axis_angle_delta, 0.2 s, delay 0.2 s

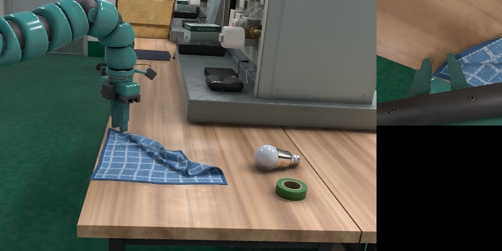R 679 -155 20, 0 0 -100, -11 -99 0, 26. Camera -44 -985 421, 73 60 -34, 65 -75 7

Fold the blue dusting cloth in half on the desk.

position: -0.1 0.2 2.2; rotation: -0.02 -1.00 -0.01 2.9
